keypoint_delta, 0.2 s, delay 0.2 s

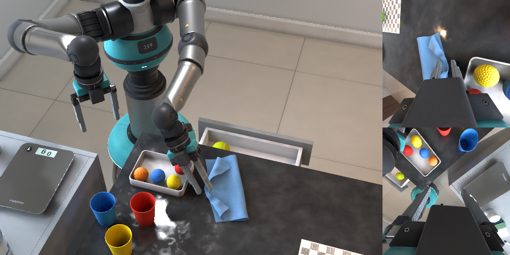R -268 954 942, 0 100 0, -89 0 -45, 80. L -4 1148 866, 42 82 -39, -89 46 -1, 23. Camera 1923, -2 72 69, 100 3 0

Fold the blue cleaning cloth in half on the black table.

R500500500 L517494499468509503484516507
